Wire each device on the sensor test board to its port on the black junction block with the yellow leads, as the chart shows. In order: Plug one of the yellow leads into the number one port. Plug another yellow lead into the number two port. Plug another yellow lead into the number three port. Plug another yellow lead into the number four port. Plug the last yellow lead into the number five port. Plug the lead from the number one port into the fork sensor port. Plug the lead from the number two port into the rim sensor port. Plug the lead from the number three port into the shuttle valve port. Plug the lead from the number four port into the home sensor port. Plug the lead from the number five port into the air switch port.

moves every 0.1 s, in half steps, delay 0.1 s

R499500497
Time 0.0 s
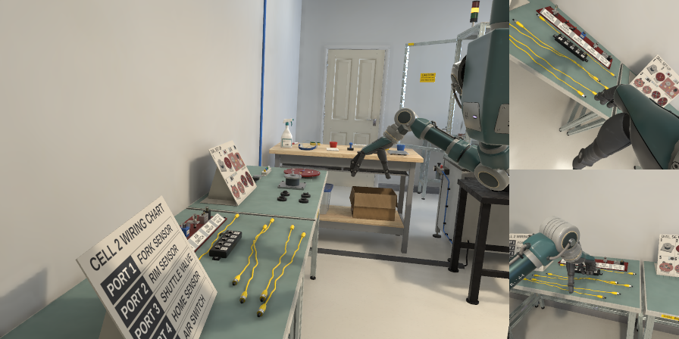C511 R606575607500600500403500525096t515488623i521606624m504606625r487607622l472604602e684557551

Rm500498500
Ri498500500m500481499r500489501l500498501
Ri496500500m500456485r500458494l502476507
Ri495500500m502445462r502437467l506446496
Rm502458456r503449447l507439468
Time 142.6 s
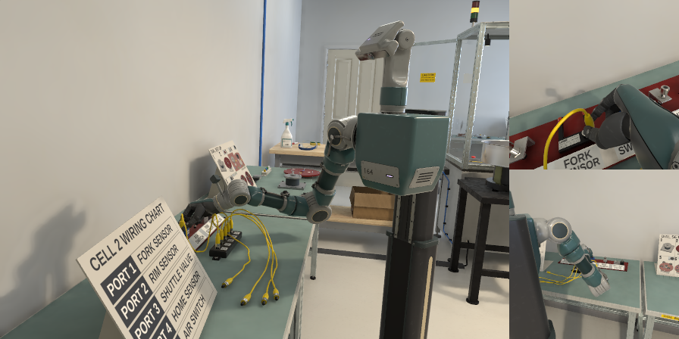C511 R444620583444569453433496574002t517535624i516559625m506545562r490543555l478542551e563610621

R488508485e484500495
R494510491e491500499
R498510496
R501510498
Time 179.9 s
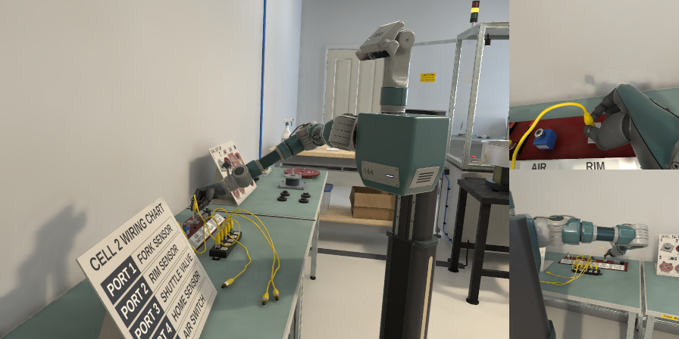C511 R449618630463567436411496546001t517536624i516559626m507545563r490543556l478542551e559548664

Rt500499500i499501500
Rt499499500i498501500
Rt500499499i499501499
R503496499t500498499i499502499
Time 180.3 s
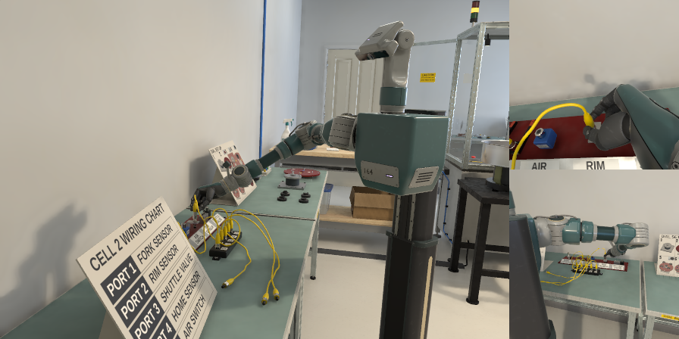C511 R449618630464567436411496546005t517534624i516561626m507545563r490543556l478542551e559547664

R508486510t500497500i499502499
R515472521
R522454533m500500502r500499502l500499501
R526436541503498499500t499499500m500498506r500497503l501497503
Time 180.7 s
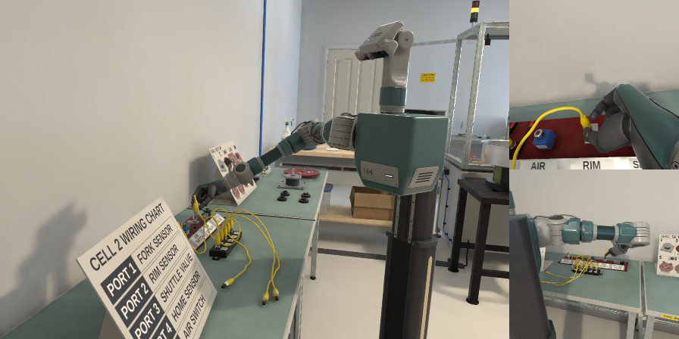C511 R451614633464567436411496546008t517531624i515563625m507545563r490543556l478542551e561545665

R531410541506494494500t499500500m500499504r500498506l500498504
R532386532510488492500i500499500m499499507r500499504l501498506
R531376503518474490500t499500501e527422498
R531382470525460487500m499500505r500501504l501500504e518438495
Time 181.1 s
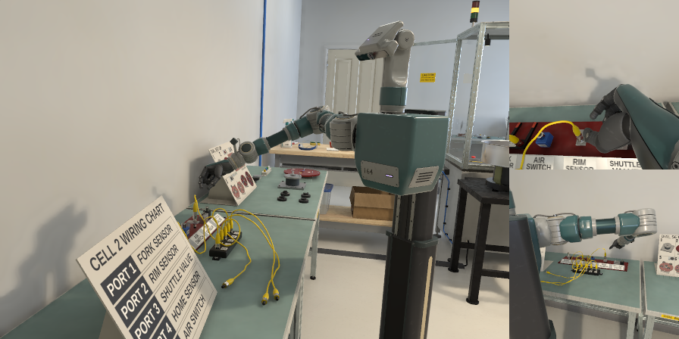C511 R457595641471573438409497540008t516531624i515564625m506543570r490540561l478539556e569531666

R533420429531444489500m500500502l500500502
R536460399532432494500m500500502r500500502l500500502
R535488382532426502500r500500502
R535498378532424506500r500499501e456504495
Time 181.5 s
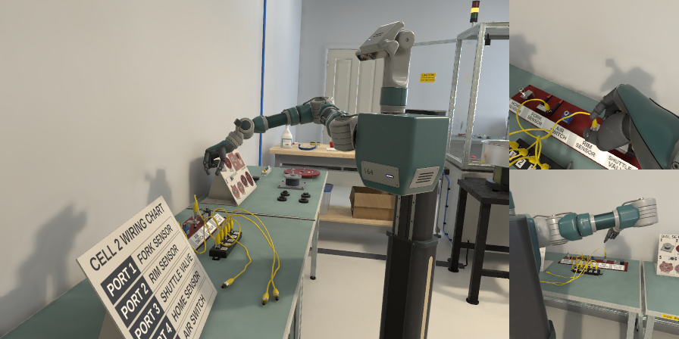C511 R466581626499587450400499499008t515531625i516563625m506543573r490541565l479539559e571522665

R540502374532424509500m500500501r500499501e449506494
R543504373530424512500e449512494
R542504375526426519500
R545504377524426522500
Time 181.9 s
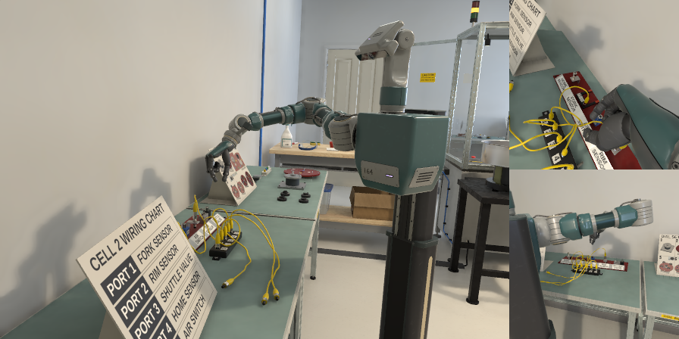C511 R474582601513596476416497446008t515531625i516563625m506543574r490540566l479539560e562523664

R547504378521426523500
R549504379517426525500
R549506379512426529500
R549510379508426531500
